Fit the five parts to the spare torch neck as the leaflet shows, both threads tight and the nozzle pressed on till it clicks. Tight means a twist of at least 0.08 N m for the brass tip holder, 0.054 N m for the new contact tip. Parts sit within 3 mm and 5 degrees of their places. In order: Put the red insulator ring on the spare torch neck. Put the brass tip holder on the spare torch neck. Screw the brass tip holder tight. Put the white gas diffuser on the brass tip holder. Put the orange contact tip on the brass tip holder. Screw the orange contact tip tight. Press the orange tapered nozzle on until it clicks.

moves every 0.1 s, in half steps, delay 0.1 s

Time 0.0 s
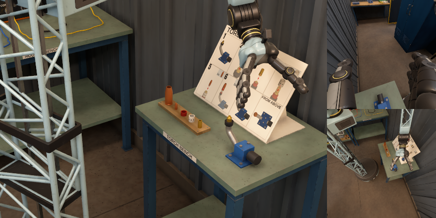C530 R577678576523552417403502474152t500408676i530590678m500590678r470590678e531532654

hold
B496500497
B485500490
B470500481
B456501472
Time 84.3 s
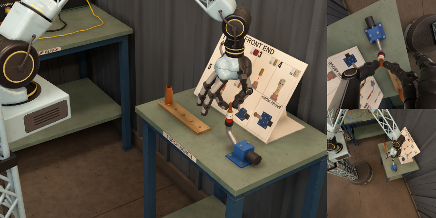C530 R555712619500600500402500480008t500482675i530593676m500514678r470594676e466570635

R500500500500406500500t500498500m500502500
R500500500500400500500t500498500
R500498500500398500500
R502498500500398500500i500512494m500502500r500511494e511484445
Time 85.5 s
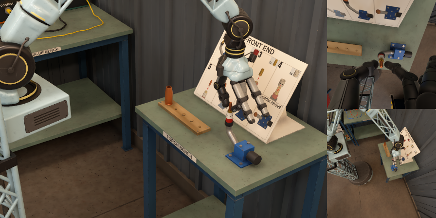C530 R555713619500600500569500427015t500480676i530623658m500518678r470621660e473562607

R500500500500400500500i500503497r500504496
R500500498500400500500i500503497r500503497e515500449
R500500500500398502500i500505496
R500500500500398502500i500505496
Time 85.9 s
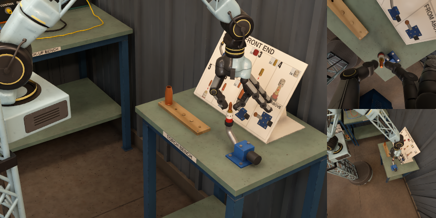C530 R555712619500600500600500493015t500480676i530620661m500518678r470621661e475562597

R500500500500400500500r500503497
R500500500500400500500
R500500500500400500500r500503497
R500500500500400500500r500506494
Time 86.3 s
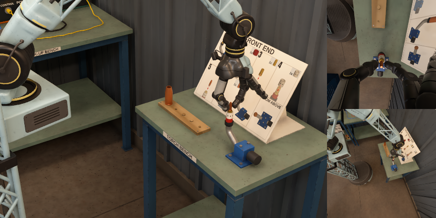C530 R555712619500600500578500562015t500480676i530624657m500518678r470619662e477563588

R498500500500398500500
R498500500500398502500e513516447
R500500500500400502500
R502500500500400500500
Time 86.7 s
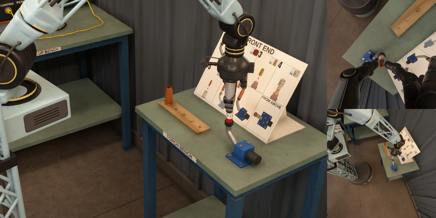C530 R555712620500600500515500599015t500480676i530625657m500518678r470619662e480565578

R500500500500400500500
R498502500500400500500
R500502498500398500500r500503497
R500500500500400500500e515524447
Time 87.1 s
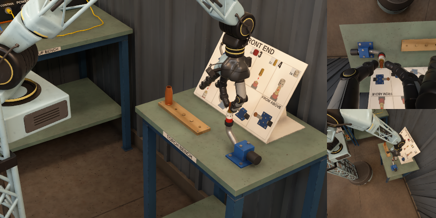C530 R555712619500600500445500583015t500480676i530625657m500518678r470619662e482568568

R500500500500402500500r500506495
R500500500500404500500
R500502500500404502500r500508493
R498500502500404502500t500502500m500498500r500503497
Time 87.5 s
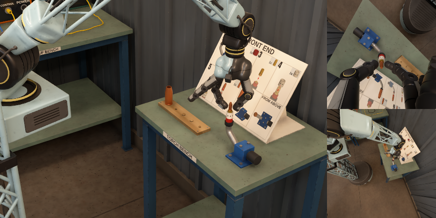C530 R555712619500600500403500525015t500480676i530625657m500518678r470622660e485573558

R500500498500404500500t500504500m500496500
R500500498500406500500t500504500m500496500
R500500500500426500500t500504500m500496500e510528466
R500502502500454500500t500503499i500499501m500495498r500499501
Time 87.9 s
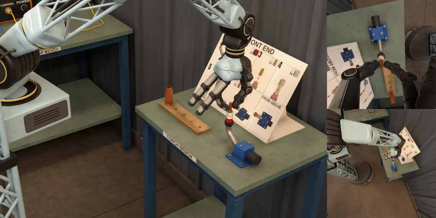C530 R555712619500600500410500457010t500482676i530625657m500515678r470624657e488579550

R498500500500490500500t500509496i500495504m500486494r500493506
R498500500500520500500t500513494i500493506m500479490
R498500502500554500500i500493506m500481491r500492506
R498498502500580500500t500514494i500492506m500480491r500492506
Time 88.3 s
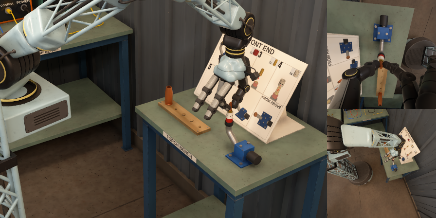C530 R555712619500600500416500445005t500484675i530621661m500512677r470620661e488581548

R498498502500594500500i500492506r500492506
R500498502500596500500t500514494i500492506r500492505
R500498500500596498500i500492505r500492505e488474539
R500498502500596498500i500493505r500492505
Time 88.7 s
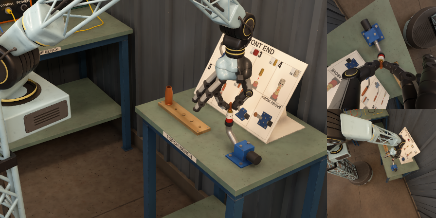C530 R555712619500600500400499505004t500484675i530612667m500512677r470610668e486575556

R500498502500598500500r500492505
R500498502500598500500i500496502r500492504
R502498502500598500500t500513495i500501499
R502498500500598498500
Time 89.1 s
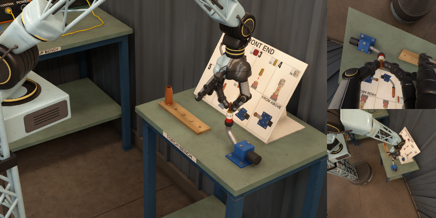C530 R555713620500600500428500569004t500484675i530605672m500512677r470600674e483570565

R502498500500598498500i500498501m500481491r500496501
R502498500500600500500
R502498500500602500500t500512495m500482492r500498501
R502498500500602500500i500497501
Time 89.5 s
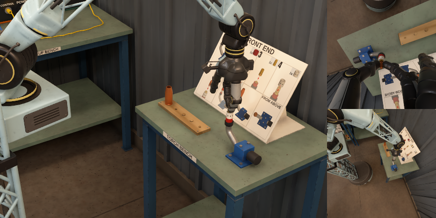C530 R555713620500600500492500600004t500485675i530604673m500512677r470595676e481566575

R502498500500602500500t500511495i500498501m500483492
R502498498500602500500i500497501e489492543
R502498498498604500500i500497501m500483493
R502498498498604500500
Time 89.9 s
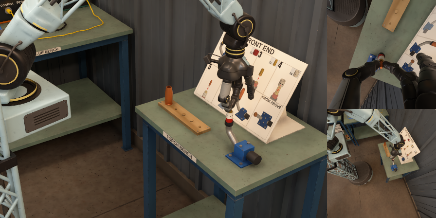C530 R555713620500600501562500578004t500484675i530600674m500512677r470595676e478564584

R502498498500602500500i500496501
R499498496500602498500i500497501m500484493
R499498496500604500500
R500498498500604500500t500511496
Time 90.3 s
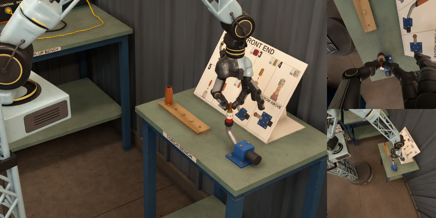C530 R555713620500600501599500514005t500484675i530595676m500512677r470595676e476562594

R499498496500602500500e491500540
R497498496498602500500
R497500496498604500500
R498500498500604500500t500510496m500486494
